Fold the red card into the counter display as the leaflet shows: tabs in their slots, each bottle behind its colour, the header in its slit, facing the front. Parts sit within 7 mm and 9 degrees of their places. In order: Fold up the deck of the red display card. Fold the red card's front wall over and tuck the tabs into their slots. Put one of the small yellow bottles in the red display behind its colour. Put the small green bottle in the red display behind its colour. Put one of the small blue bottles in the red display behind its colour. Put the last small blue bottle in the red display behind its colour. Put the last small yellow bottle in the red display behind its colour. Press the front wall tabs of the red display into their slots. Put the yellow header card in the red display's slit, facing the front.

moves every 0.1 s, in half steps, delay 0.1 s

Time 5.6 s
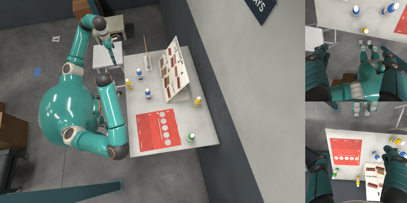C564 R439693343500600500474500597126t500425646i512574647m488574647e451669278 L421691432500600500526500403126t500575645i512426647m488426647e377668481

hold
B502498497
B506493490
B511485481
B516478472
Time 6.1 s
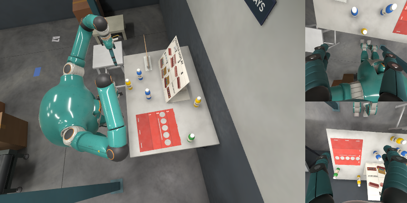C564 R441692339500600500477500597126t500425646i512574647m488574647e452669273 L426691429500600500523500403126t500575645i512426647m488426647e384668478

B520472465
B522468460
B524466457
B524466457
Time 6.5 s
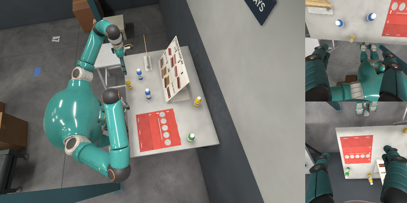C564 R452693317500600500489500599126t500425646i512574647m488574647e454669251 L447691408500600500512500401126t500575645i512426647m488426647e410668462

B523468459
B520471463
B516477470
B512483478
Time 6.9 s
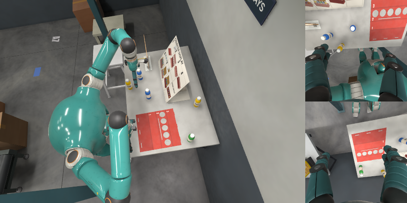C564 R459693295500600500500500600126t500425646i512574647m488574647e454669229 L465691385500600500500500400126t500575645i512426647m488426647e434668444

B507490487
hold
hold
hold
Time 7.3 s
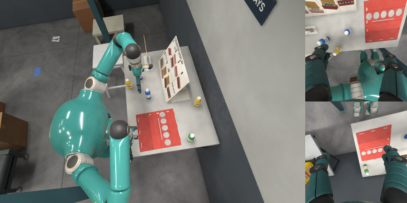C564 R460693290500600500502500600126t500425646i512574647m488574647e453669225 L467691381500600500498500400126t500575645i512426647m488426647e438668440

hold
hold
hold
hold
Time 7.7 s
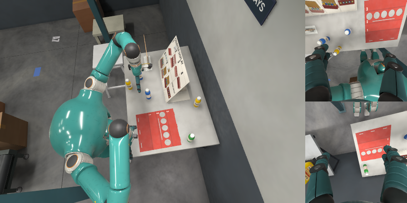C564 R460693291500600500502500600126t500425646i512574647m488574647e453669225 L467691381500600500498500400126t500575645i512426647m488426647e438668440

hold
hold
hold
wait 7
R506530499508524515500t500506500i500494500m500494500e491512479 L515532472500498500500t500493500i500507500m500507500e509494489
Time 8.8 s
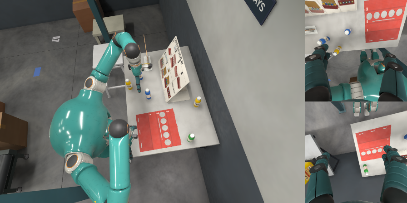C564 R460693291500600500502500600126t500425646i512574647m488574647e453669225 L467691381500600500498500400126t500575645i512426647m488426647e438668440

R512558499516546530500t500512500i500488500m500488500e487532459 L531564442500496500500t500488500i500512500m500512500e527498477
R517570494520554536500 L538576429500494500500t500488500i500512500m500512500e544508466
R516570496520556534500t500510499i500490499m500490499 L538574429t500490500i500511500m500511500e550514462
R512568499518556534500t500507500i500489500m500489500 L538574433500496500500t500493500i500511500m500511500e549516460
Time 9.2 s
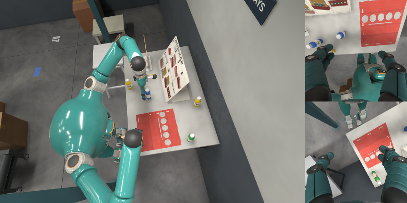C564 R462706290479596517540492591107t500437646i512561647m488561647e450678216 L475705367500600500501500400106t500562646i512439647m488439647e447669433

R510568497519556536500t500506500i500489500m500489500 L536576435500494500500t500495500i500511500m500511500
R512568497520556534500t500505500i500488500m500488500 L538576433498494498500t500495500i500511500m500511500
R512572497520556534500t500506500i500489500m500489500 L540576431498494498500t500494499i500511498m500511498
R509570495520554534500t500507500i500488500m500488500 L540576431t500493500i500511494m500511494
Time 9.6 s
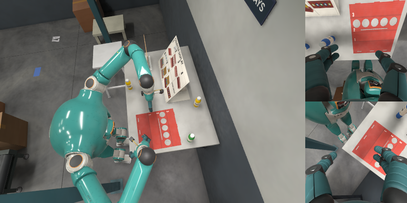C564 R464721291467585542575497566086t500445646i512548647m488548647e444688205 L483722353500600500506500400086t500555646i512452647m488452647e458674422

R509568495520554534500t500508500i500488500m500488500 L538576431500496500500t500492500i500512489m500512489
R509570495520556536500t500509500i500488500m500488500 L536578429500494500500t500491499i500513486m500513486e541530439
R510570497520556536500t500509500i500488500m500488500 L536576429500494498500t500491495i500511489m500511489
R508574497518556534500t500509500i500488500m500488500 L536574431500494498500t500491492i500510494m500510494e535546437
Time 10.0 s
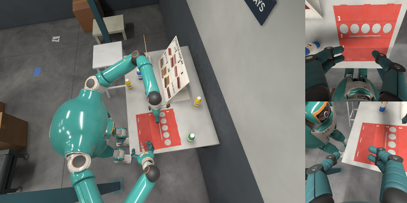C564 R466736290469568567594513530063t500454646i512534647m488534647e434696196 L491739337499600501509501400059t500545644i512469633m488469633e468681408

R510578499518554534500t500509500i500488500m500488500 L536574433t500491489i500509498m500509498
R510582499520554534500t500511500i500488500m500488500e463522478 L538574433498496498500t500488487i500506499m500506499
R510584497518552532500t500512500i500487500m500487500 L538572431498494498500t500490491i500505500m500505500
R508576497511536521500t500512500i500488500m500488500 L534570435500494498500t500492495i500504500m500504500
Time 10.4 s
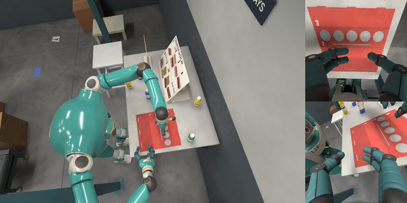C564 R469753291485551584593536495037t500466646i512520647m488520647e426702192 L499755323499600500513500401037t500531631i512477631m488477631e474692393

R506562499505516509500t500513500i500494500m500494500 L529562444500496498500t500494499
R506542501t500513500i500495500m500495500 L522540463t500494500
R504524501500502500500t500513500 L512520480
R502510500t500504498i500495498m500495498 Lt500495499i500502499m500502499
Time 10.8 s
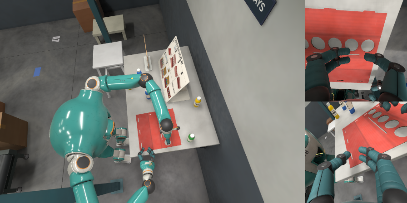C564 R470763291489549587591540489014t500481646i512513647m488513647e426707192 L504764314500600500515500401028t500524629i512480631m488480631e475698382

Rt500512494i500489495m500489495 L500502498t500498500i500499500m500499500
R500500500t500504499i500498499m500498499 Lt500498499i500502499m500502499
Rt500511497i500494498m500494498 Lt500499500i500499500m500499500
R498502502t500515494i500491496m500491496 L500502500
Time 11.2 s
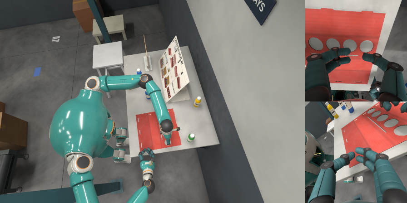C564 R470764290490549587591540489000t500490643i512507645m488507645e426707192 L504765314500600500515500401024t500522629i512481630m488481630e475698382

R495518513t500517492i500488495m500488495 L500520500t500500501
R494534521t500495504i500505503m500505503 L500538498
R496534519t500494503i500504502m500504502 L500548496
R499526510t500493504i500506503m500506503 L500546496
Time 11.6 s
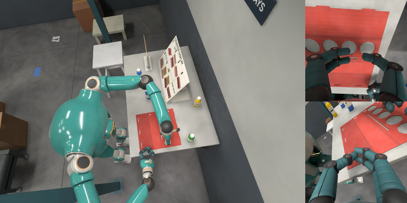C564 R469769294489549587591540489000t500493643i512506645m488506645e429711193 L504772313500600500515500401025t500522630i512480630m488480630e475702381

R498520504 L500536498
R500516502 L500524500
R498514500 L500514500
Rm500505502 L500508500
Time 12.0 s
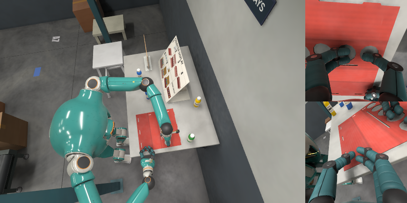C564 R470771294490549587591539489000t500489645i512509647m488504644e429713193 L504777313500600500515500401025t500522630i512480630m488480630e475705381

Rm500507503
Rm500508504 Lt500496500i500504500m500504500
Rm500509504 Lt500495500i500505500
Rm500510504 Lm500505500
Rm500511505 Lt500497500i500504500m500504500
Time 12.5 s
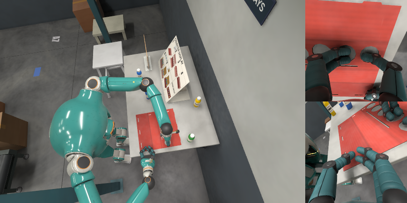C564 R470771294490549587591539489000t500489645i512509647m488504644e429713193 L504778313500600500515500401018t500518629i512483630m488483630e475705381

Rm500512505 Lt500498501i500504501m500504501
Rm500513505 Lt500498501i500504501m500504501
Rm500514505 Lt500500501i500504500m500499500
Rm500515505 Lt500502500i500505500m500499500
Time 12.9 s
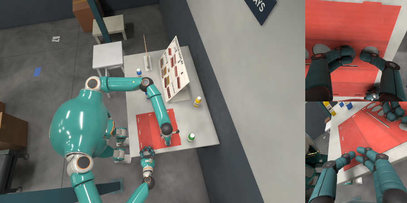C564 R470771294490549587591539489001t500489645i512509647m488505645e429713193 L504777313500600500515500401013t500516630i512487631m488485631e475705381

Rm500516506 Li500505500
Rm500517506 Lt500497499i500502499m500503499
Rm500517506 Lt500492496i500505497m500507497
Rm500518506 Lt500487493i500508495m500510495
Lt500487492i500510494m500511495
Rm500519506
R498514500m500520506 L500496500501500494500t500487492
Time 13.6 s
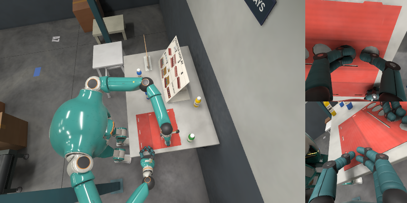C564 R470771294490549587591539489001t500489645i512509647m488506645e429713193 L504777313500600500515500401012t500516630i512489631m488486630e475705381

R498516500m500521506 L500488500502500484500
L498476498505500473500
Rm500522507 L494466499506500467500
Rm500523507 L490460497505500461500
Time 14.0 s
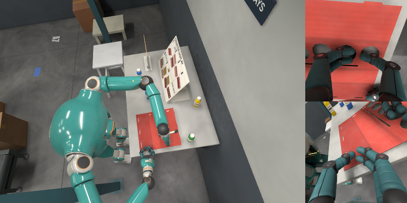C564 R470771294490549587591539489001t500489645i512509647m488506645e429713193 L504774313515599502516500401012t500516630i512489631m488486631e475699382

Rm500524507 L488460497507500457500
Rm500525507 L483460496507500457500
Rm500526507 L481460496507502457500
L477462497507502457500
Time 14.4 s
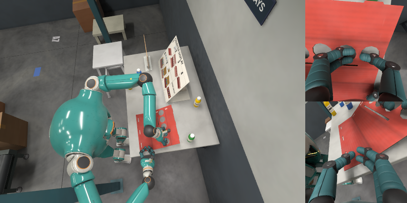C564 R470771294490549587591539489001t500489645i512509647m488506645e429713193 L501765313546589507516500401011t500516630i512489631m488486631e474690379

Rm500527507 L475466495509500457500e490468455
L473468495509500457500e487470445
Rm500528507 L469470496507500455500m500511493
Rm500529507 L467474494507500457500
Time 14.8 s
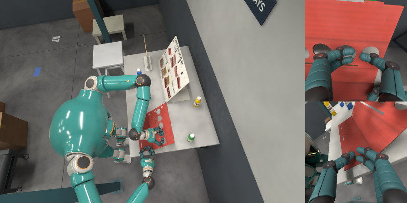C564 R470771294490549587591539489002t500489645i512509647m488507646e429713193 L496757312573568511515500401011t500516630i512489630m488486631e472684368

L471480495507500461500t500490494i500507497m500509495e479490428
Rm500529507 L490492497504500485500t500496498i500503499m500503498e488486467
Rm500530507 L510504501499500510500t500501500i500499500m500499500e502490514
L523512505497500527500t500502500i500497500m500498500e509496539
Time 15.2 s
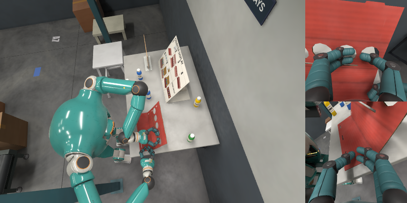C564 R469771294490548587591539489002t500489645i512509647m488507646e429713193 L492754311584552513515500401011t500516630i512490631m488486631e469683361

Rm500530507 L523514505496500531500t500501500i500499500m500499500
Rm500531507 L514508502496500533500t500503500i500497499m500497500
L512504501496500533500t500503500i500495500m500496500
L538496501494500535500t500511500i500486500m500488500
